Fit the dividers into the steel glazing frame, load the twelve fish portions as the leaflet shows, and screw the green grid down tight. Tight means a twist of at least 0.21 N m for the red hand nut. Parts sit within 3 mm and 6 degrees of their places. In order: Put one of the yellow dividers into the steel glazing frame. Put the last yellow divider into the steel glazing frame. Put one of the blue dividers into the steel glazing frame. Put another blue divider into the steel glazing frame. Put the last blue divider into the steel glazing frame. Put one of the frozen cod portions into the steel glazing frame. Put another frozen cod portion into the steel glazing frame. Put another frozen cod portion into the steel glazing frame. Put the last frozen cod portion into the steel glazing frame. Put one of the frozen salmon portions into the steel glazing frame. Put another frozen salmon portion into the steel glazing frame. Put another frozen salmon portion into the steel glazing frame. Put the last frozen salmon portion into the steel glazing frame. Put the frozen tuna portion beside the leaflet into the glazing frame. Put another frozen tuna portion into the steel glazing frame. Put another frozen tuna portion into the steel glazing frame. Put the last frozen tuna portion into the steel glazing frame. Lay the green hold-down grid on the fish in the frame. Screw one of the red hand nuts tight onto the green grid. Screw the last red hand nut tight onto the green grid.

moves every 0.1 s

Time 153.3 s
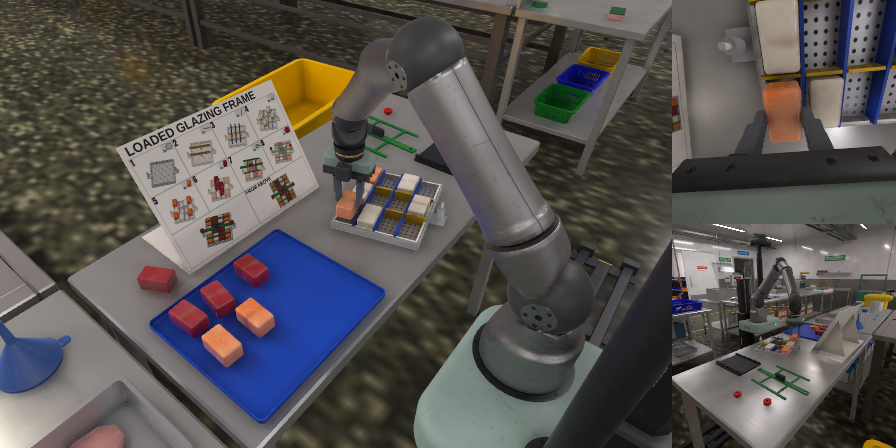C541 R505676474500600501593501463041e530562406

R501508500
R501508501
R500507501
R499505500
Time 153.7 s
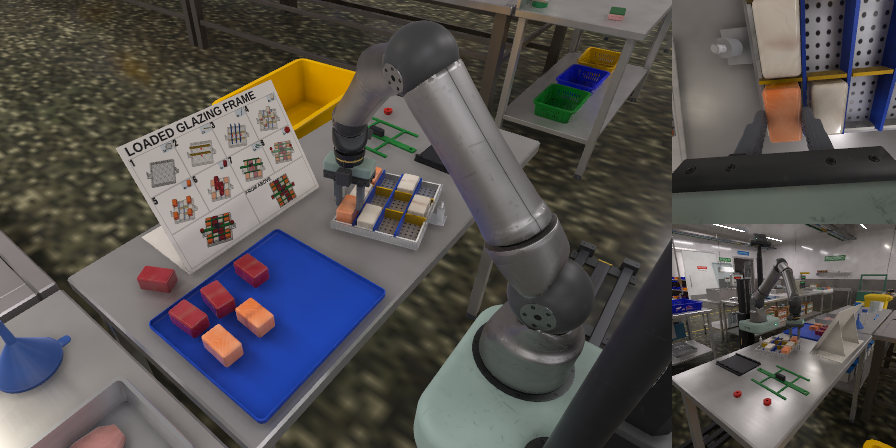C541 R505680475500600501593501463041e529564407

hold
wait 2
R500501500
R500503500
R501504499
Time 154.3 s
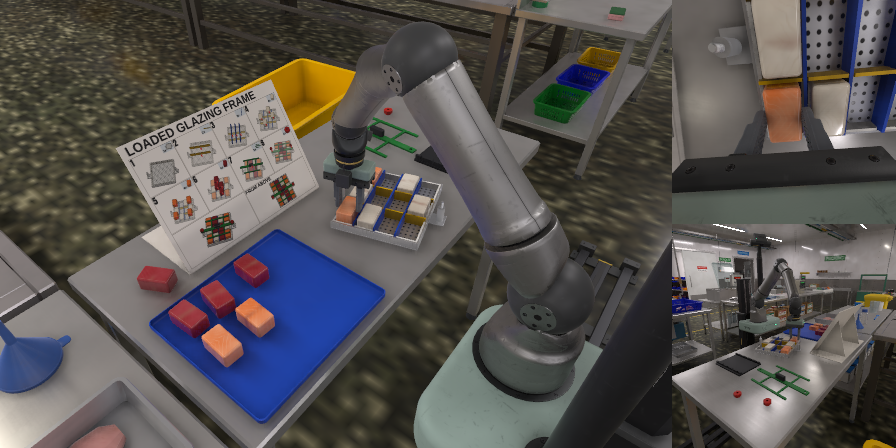C541 R505681475500600501593501463041e528564408

hold
R500501500
hold
hold
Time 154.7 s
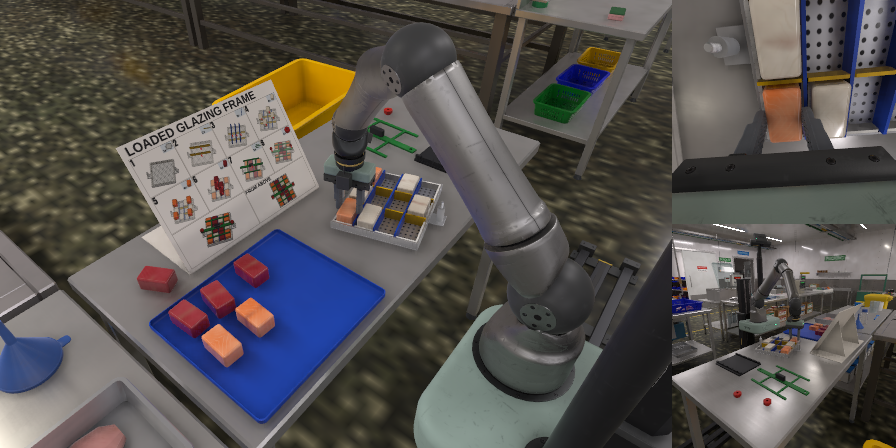C541 R506682474500600501593501463041e528565408

hold
R500500500500500500504
hold
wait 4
R500497499
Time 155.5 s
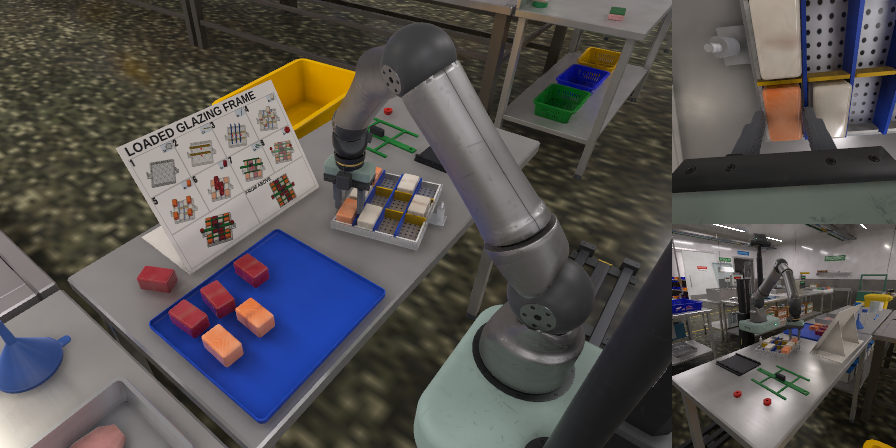C541 R505682474500600501593501463045e528565408

R500493499
R500490500
R499487500
R497483497
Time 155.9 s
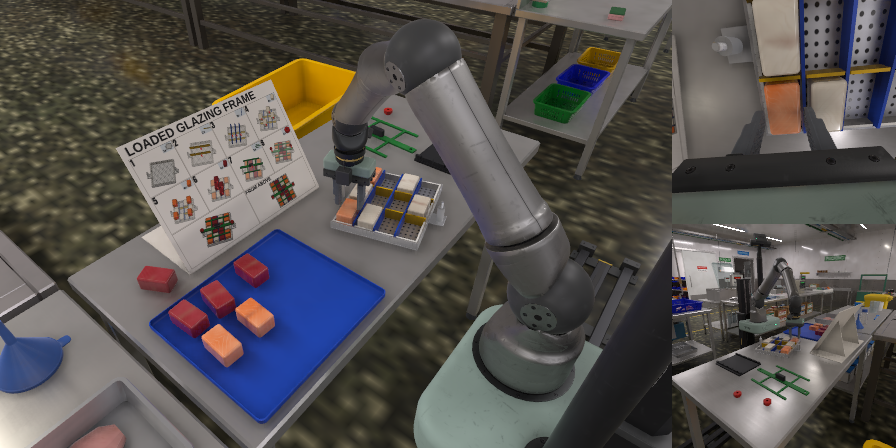C541 R505677474500600501593501463045e529563406

R495481492500499500500
R489483482500496500500
R482487472500493500503
R479493467500489499500
